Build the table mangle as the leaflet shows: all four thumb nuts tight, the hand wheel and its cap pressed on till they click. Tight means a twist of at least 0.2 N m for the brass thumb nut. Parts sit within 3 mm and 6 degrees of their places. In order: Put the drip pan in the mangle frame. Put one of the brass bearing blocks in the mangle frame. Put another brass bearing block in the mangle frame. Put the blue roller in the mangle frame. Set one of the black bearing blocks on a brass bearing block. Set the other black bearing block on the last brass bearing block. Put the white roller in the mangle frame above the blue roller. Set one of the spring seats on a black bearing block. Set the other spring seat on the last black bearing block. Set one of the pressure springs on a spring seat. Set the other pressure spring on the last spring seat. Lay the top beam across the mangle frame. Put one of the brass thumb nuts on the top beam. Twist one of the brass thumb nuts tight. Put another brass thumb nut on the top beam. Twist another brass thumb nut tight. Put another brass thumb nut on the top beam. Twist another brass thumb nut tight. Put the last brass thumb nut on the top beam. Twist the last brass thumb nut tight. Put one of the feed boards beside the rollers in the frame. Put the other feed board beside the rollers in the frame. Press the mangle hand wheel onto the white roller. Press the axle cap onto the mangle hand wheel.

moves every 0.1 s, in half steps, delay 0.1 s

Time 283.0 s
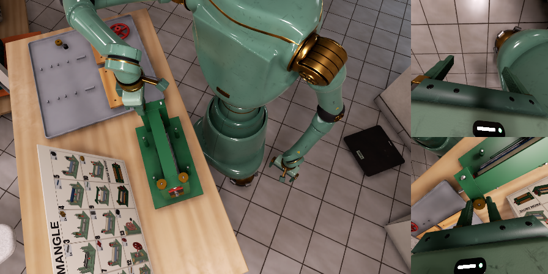C566 R455687359500600499503499400030e415640419 L599841356500600500424500564110e616718376

hold
R500500500500508500500
R500500500500550500500
R500500500500592500500
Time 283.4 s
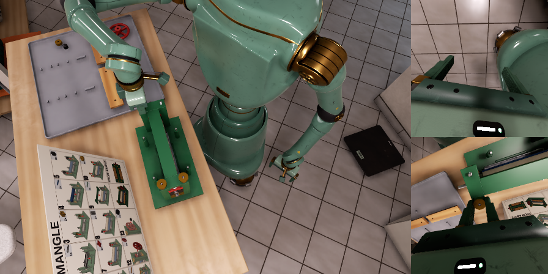C566 R455687359499600499524499403024e415641418 L599841356500600500424500564110e616718376

R500500500500616500500
R500500500499618499500
R500500500499620499500
R500500500500620500500
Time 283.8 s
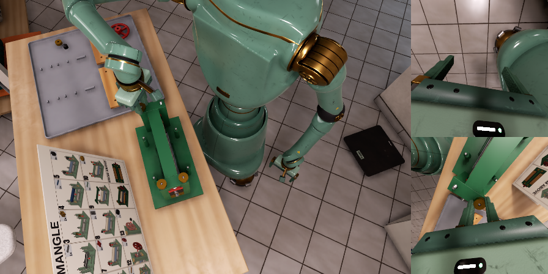C566 R455687359500600499452499412024e416633420 L599841356500600500424500564110e616718376

R500500500500620500500e510464502
R500500500500618500500
R501500501499618499500
R501500501499620499500
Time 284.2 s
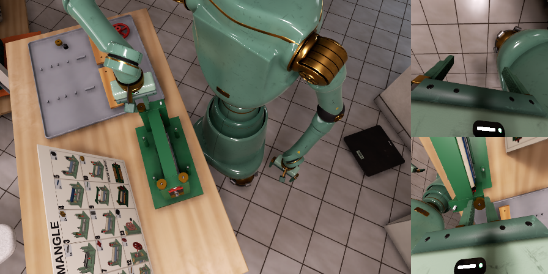C566 R455687359499600499402499480024e418625420 L599841356500600500424500564110e615718376

R501500501500620500500
R501500501500620500500
R501500501499620499500
R501500501499618499500
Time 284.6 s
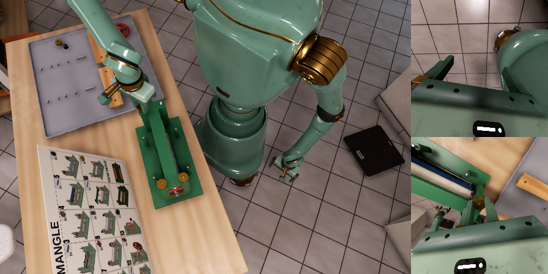C566 R455687359499600499421500562024e421615421 L599841356500600500424500564110e615718376

R501500501499618499500
R501500501499612499500
R501500501499572499500
R501500501500528500500
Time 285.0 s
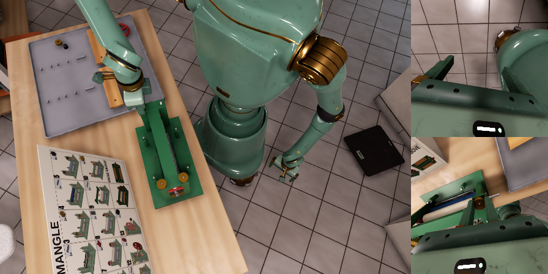C566 R455687359499600499484501599024e427606420 L599841356500600500424500564110e615718376

hold
hold
R503500500500500500514
R503500500500500500509
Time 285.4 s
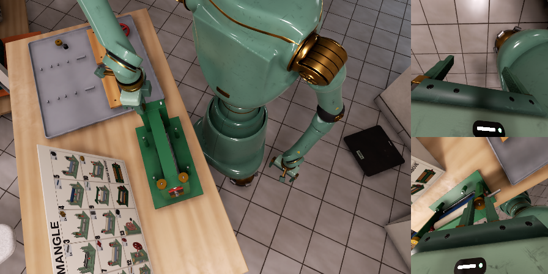C566 R455687359499600499505501600024e428605420 L599841356500600500424500564110e615718376

R500500500
hold
R500498500499492501500
R500498500500456500500
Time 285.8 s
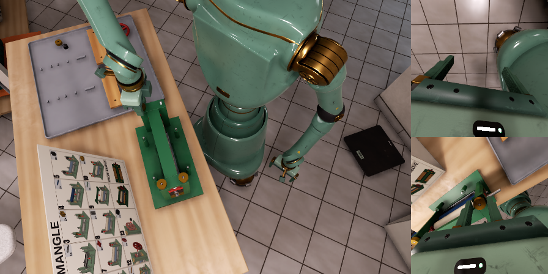C566 R455688359499600499506501600033e428605420 L599841356500600500424500564110e615718376

R500500500500416500500
R500500500500396500500
R500500500500398500467
R501500501501436501500
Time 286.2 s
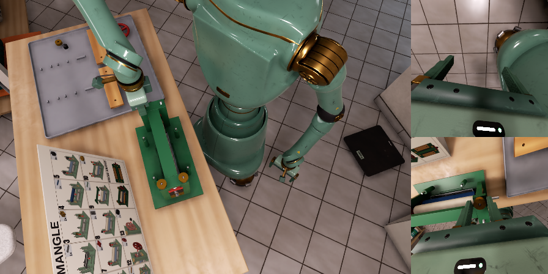C566 R455687359500600499457501590033e424611421 L599841356500600500424500564110e615718376

R500500500500476500500
R500500500500496500500
R500500500500508500500
R500500500500544500500
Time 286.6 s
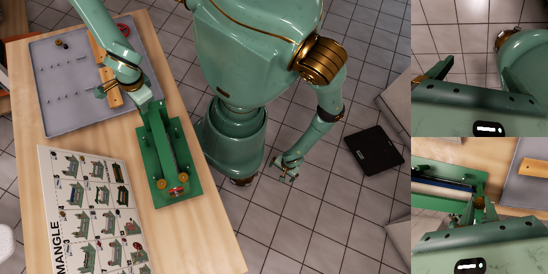C566 R455687359500600499433500574024e422614421 L599841356500600500424500564110e615718376

R500500500500576500500
R500500500500560500500
R500500500500526500500
hold
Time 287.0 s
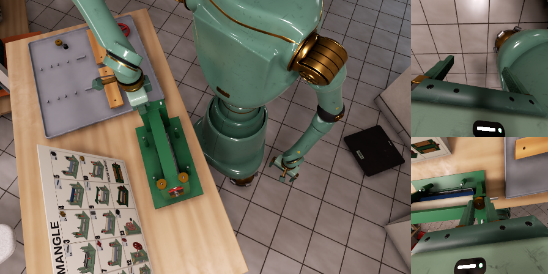C566 R455687359499600499463501593024e425610421 L599841356500600500424500564110e615718376

hold
R500500500500502500515
R500500500500502500511
hold
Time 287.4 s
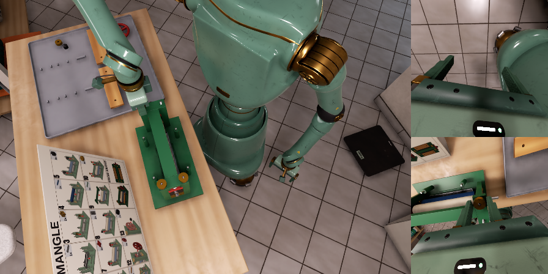C566 R455688359500600499465501594039e425610421 L599841356500600500424500564110e615718376

hold
hold
R500490500
R500482500
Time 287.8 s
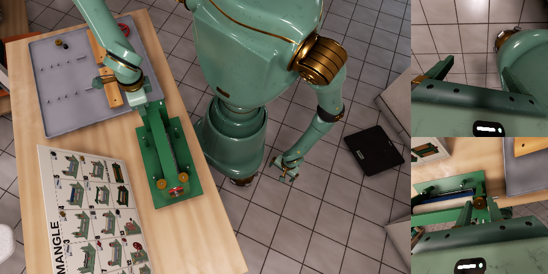C566 R455687359499600499466501594035e425610421 L599841356500600500424500564110e615718376

R501470501
R496464507500498500500
R469472529500488500500
R439486558500474500505
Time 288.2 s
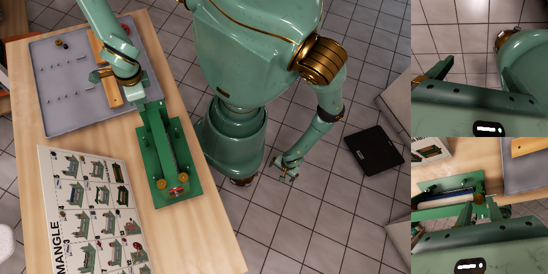C566 R454681360499600499464501593035e426607423 L599841356500600500424500564110e615718376

R419500580500456500500
R410510588500444500497
R407518591501434501500
R407522591501430501500
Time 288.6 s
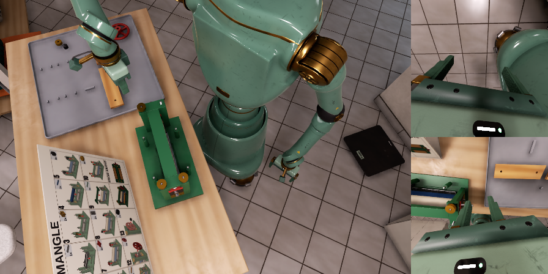C566 R438682376500600498436502577037e417614442 L599841356500600500424500564110e615718376

R407522588501426501500
R407522588504424502500
R406524589503422503500
R407526591501422501500
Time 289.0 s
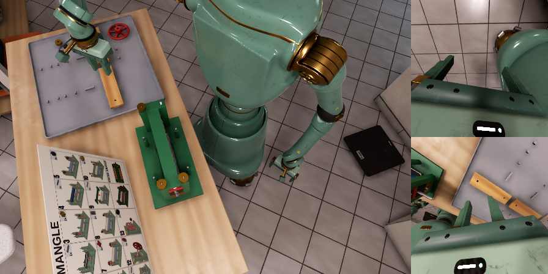C566 R419686395500600499406501534037e413629465 L599841356500600500424500564110e615718376

R407526591501420501500
R406526589503420503500
R406528589503420503500
R407530588501420501500
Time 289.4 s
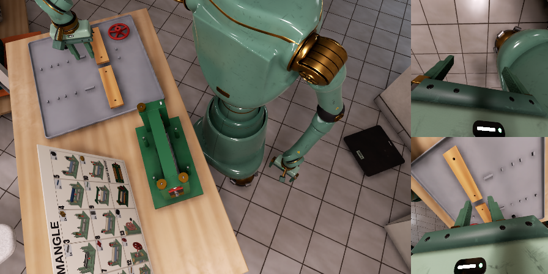C566 R400692414500600499403500477037e416642483 L599841356500600500424500564110e615718376

R406530589501422501500
R406530589501422501500
R406530589500424503500
R407532588500428503500
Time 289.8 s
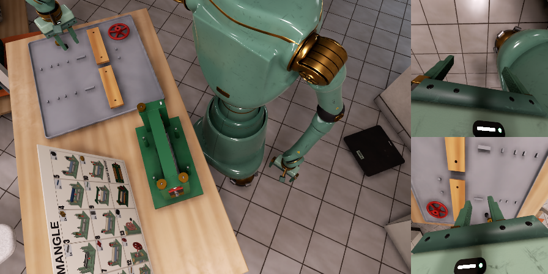C566 R381698432501600499430500429037e421648492 L599841356500600500424500564110e615718376

R407534588501432501500
R410536585501436501500
R419534577500444503500
R432532565501456504500
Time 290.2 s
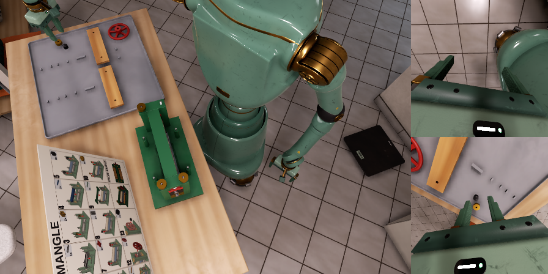C566 R363705451502600499470500405037e422649493 L599841356500600500424500564110e615718376

R451528547501474504500
R465524530
R483514516
hold
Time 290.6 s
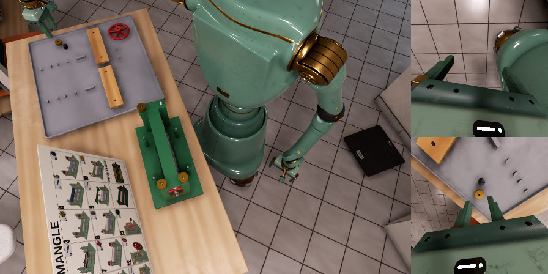C566 R354711460501600500486500401037e419649489 L599841356500600500424500564110e615718376

hold
hold
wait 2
R500500497
hold
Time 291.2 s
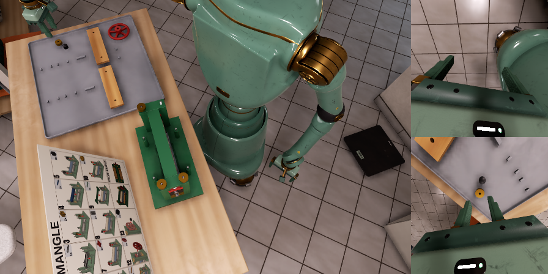C566 R353711460500600500485500401037e419649489 L599841356500600500424500564110e615718376

hold
hold
R500512500
R500528500500498500500
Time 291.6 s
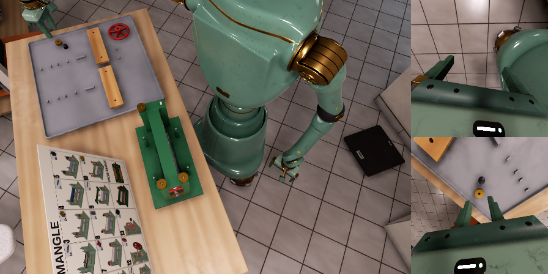C566 R353711460500600500485500401037e419649489 L599841356500600500424500564110e615718376

R499544501
R499550501
R500548500
R501540499
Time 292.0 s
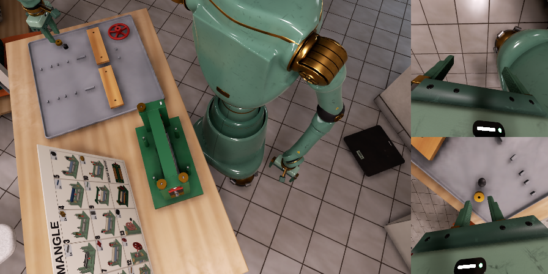C566 R353719460500600500486500401037e418650487 L599841356500600500424500564110e615718376

R501530501
R501520501
R500510500
hold
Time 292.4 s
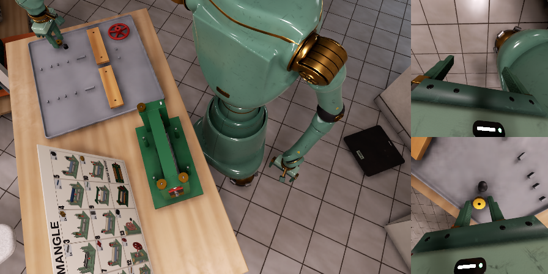C566 R353726460500600500486500401037e417651486 L599841356500600500424500564110e615718376

hold
R501498501
R501498501500500500463
hold
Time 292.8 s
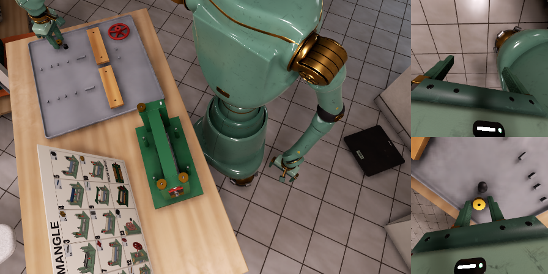C566 R353727460500600500486500401035e417651486 L599841356500600500424500564110e615718376

hold
hold
R500498500
R500488500
R500476500
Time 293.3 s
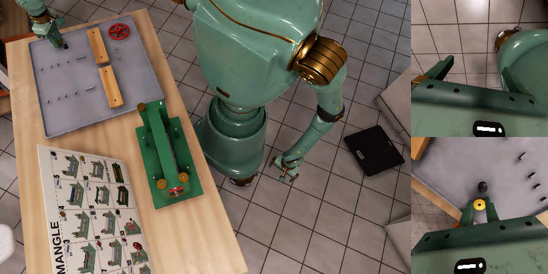C566 R353726460500600500486500401024e417651486 L599841356500600500424500564110e615718376

R500464500
R501452499
R501440499
R500436500
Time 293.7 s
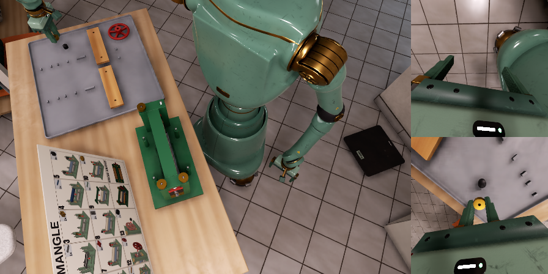C566 R353718459499600500486500401024e418650487 L599841356500600500424500564110e615718376

R501458501
R501484501
R500498500
hold
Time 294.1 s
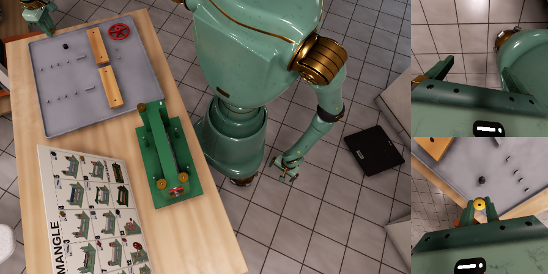C566 R353711460500600500486500401024e419649489 L599841356500600500424500564110e615718376

R503496497
R514486489501498501500
R532476475500492500500
R556468455500474500500
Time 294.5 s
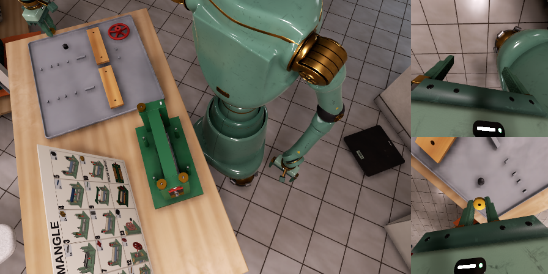C566 R355709458499600500487500401024e420649490 L599841356500600500424500564110e615718376

R578464440499456499500
R591462428500442497500
R598464424500436497500
R601466421500430497500
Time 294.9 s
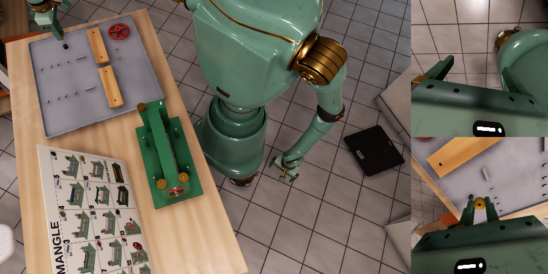C566 R371702445499600500520500402024e423649495 L599841356500600500424500564110e615718376

R603468419500424497500
R603468419500420497500
R603470419500420497500
R603470419500418497500
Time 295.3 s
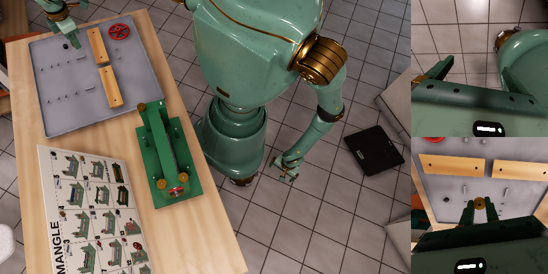C566 R391695428499600500567501426024e422648494 L599841356500600500424500564110e615718376

R604472418501416499500e473476451 Le500500500
R604472418500416497500
R603470419500416497500
R604474421500416497500
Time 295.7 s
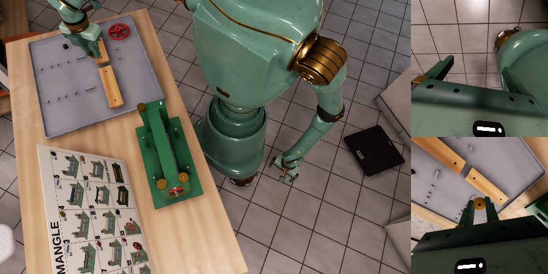C566 R412689411499600500597501477024e417644484 L599841356500600500424500564110e615718376

R604474418499416499500
R604474418499418499500e478464392
R604476418501420499500e486462384
R604478418501422499500e495466375
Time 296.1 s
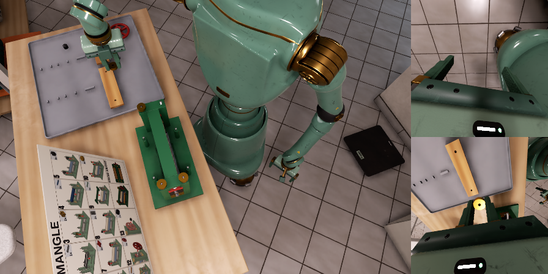C566 R430685395499600500596501528024e411637465 L599841356500600500424500564110e615718376

R604478418500424497500
R604480418499428499500
R604482421499430499500
R595488426499440499500
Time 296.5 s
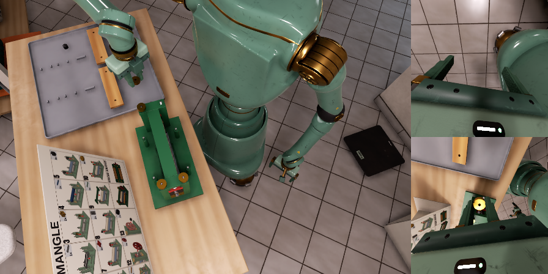C566 R453680376498600500563501577024e411631438 L599841356500600500424500564110e615718376

R581492437500452497500
R561500454499472499500
R542506469499488499500
R522506485
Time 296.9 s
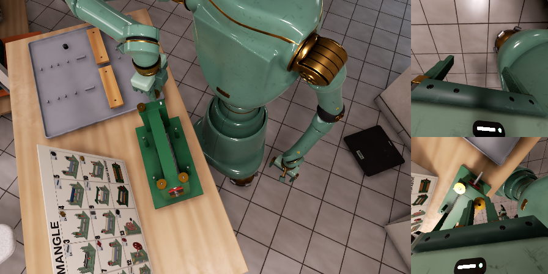C566 R468679364498600499539501592024e417630417 L599841356500600500424500564110e615718376

hold
R500500500
hold
hold
R501510501
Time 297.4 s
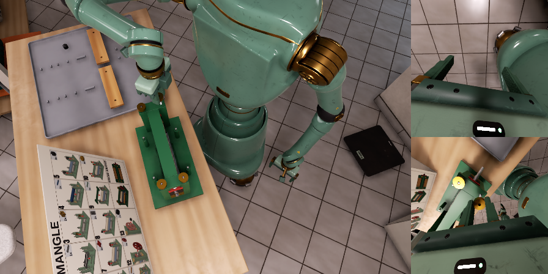C566 R469680363499600499538501592024e419631414 L599841356500600500424500564110e615718376

R501520504501500501500
R501522504
R501516501
R500510500
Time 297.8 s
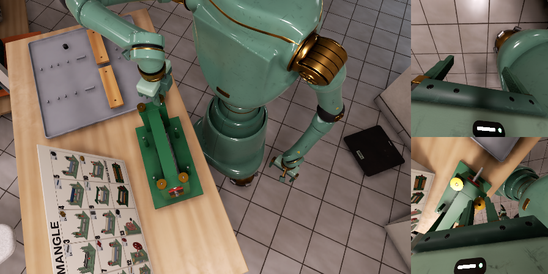C566 R469683363499600500538501592024e418633413 L599841356500600500424500564110e615718376

R500508500
R501508501
R501510501
R500510500
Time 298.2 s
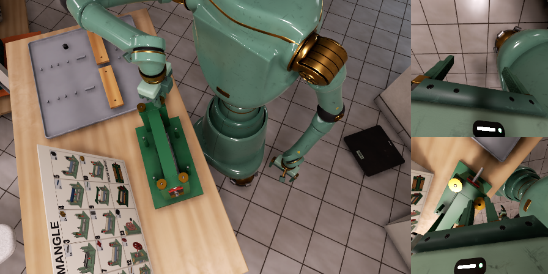C566 R469685363499600500538501592024e418635413 L599841356500600500424500564110e615718376

R500510500
R500506500
R500502500500508500500
R500502500500548500500
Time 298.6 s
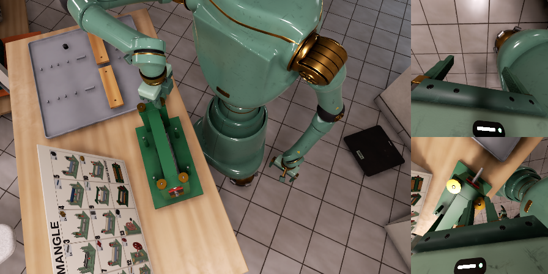C566 R469687363499600500538501592024e418636413 L599841356500600500424500564110e615718376

R500502500500592500500e507456507
R500502500500614500500
R500502500500618500500
R499502501501620501500
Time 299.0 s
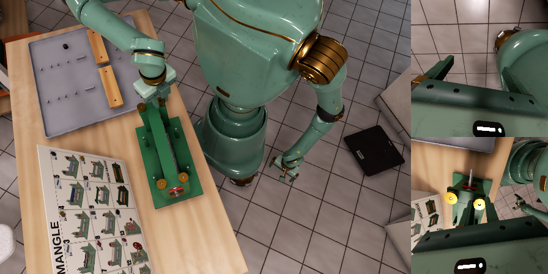C566 R469687363499600500581500559024e419629414 L599841356500600500424500564110e615718375

R499502501501620501500
R499504501501620501500
R499504501501620501500e518452508
R499504501501620501500
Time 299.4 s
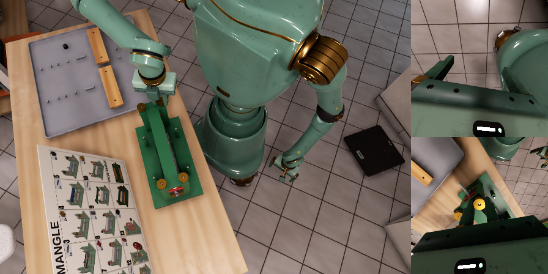C566 R469687363500600501598500478024e422620416 L599841356500600500424500564110e615718376

R499502501501618501500e525450506
R499502501501618501500
R499504501501620501500e534446504
R499504501501620501500
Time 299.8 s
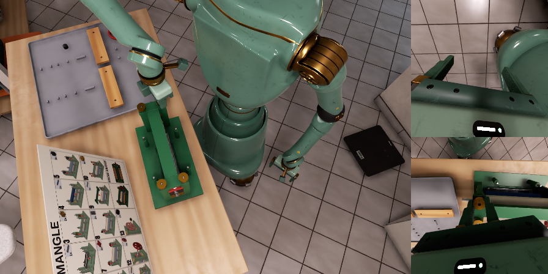C566 R470687363501600500547500412024e426610417 L599841356500600500424500564110e615718376

R499502501501620501500
R499502501501620501500e525470501
R499502501501618501500e510490499
R499502501501620501500e504496499
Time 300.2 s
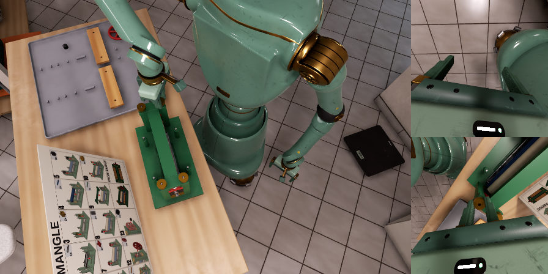C566 R470687363501600499463500407024e433600418 L599841356500600500424500564110e615718376

R499502501501620501500e503500497
R499502501501618501500e504498499
R499502501501618499500e503500497
R500502500500620500500e504498496
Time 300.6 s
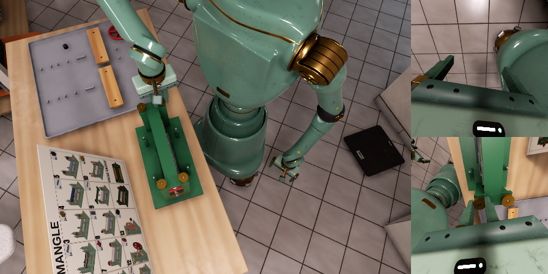C566 R470687363501600498405500467024e434600418 L599841356500600500424500564110e616718376

R500502500501620501500e503500494
R500502500500620500500e499504496
R500502500500618500500e502500496
R500502500500618500500e502502496
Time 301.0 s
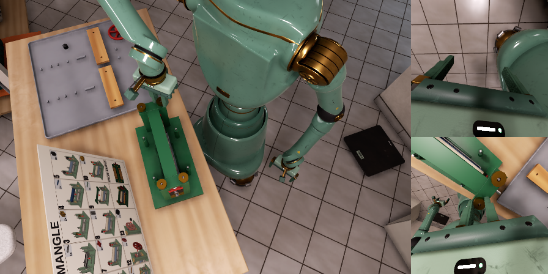C566 R470687363500600498414500551024e434599418 L599841356500600500424500564110e615718376

R500502500500612500500e506498497
R500502500500572500500
R500502500500528500500
hold
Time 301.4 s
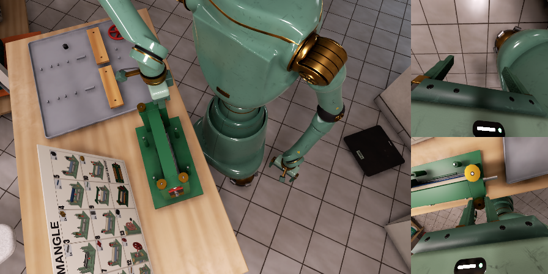C566 R470687363499600499470501595024e435598418 L599841356500600500424500564110e616718376

hold
R500502500500500500515
R500502500500500500509
hold
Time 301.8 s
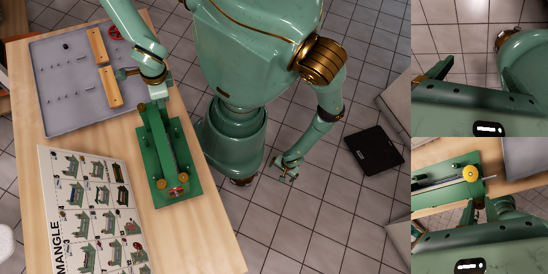C566 R470687363499600499472501596028e436598418 L599841356500600500424500564110e616718376

R500500500500498500500
R500498500500472500500
R501496499500428500500
R500494500501394501500
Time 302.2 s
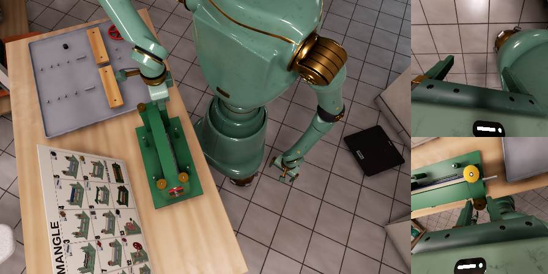C566 R470687363499600499465501594033e435599418 L599841356500600500424500564110e616718376

R500496500501382501500
R500498500501382501500
R500500500501382499500
R501502501503382500500
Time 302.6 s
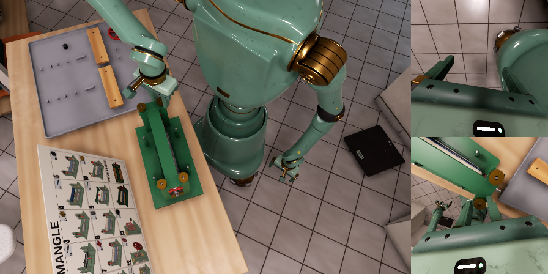C566 R469686363499600499409499541033e427609417 L599841356500600500424500564110e616718376

R500502500501382501500
R503500500500380500500
R501500501500382500500
R500500500501382501500
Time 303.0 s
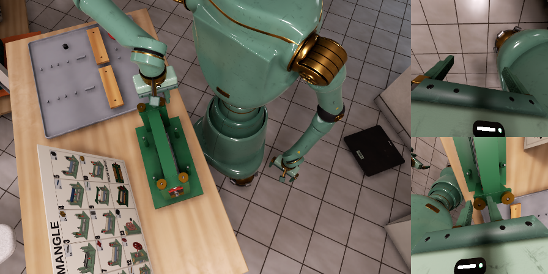C566 R470687363499600499410499457033e422619416 L599841356500600500424500564110e616718376

R500500500501382501500
R500500500501382501500
R501500501501382501500
R501500501501380501500
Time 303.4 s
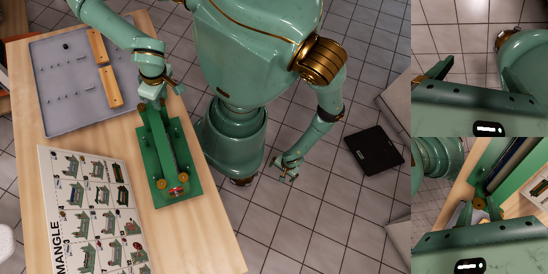C566 R470687363499600499472499404033e419629415 L599841356500600500424500564110e616718376

R501500501500382500500
R500500500500382500500
R500500500501382501500e497550491
R500500500501382501500
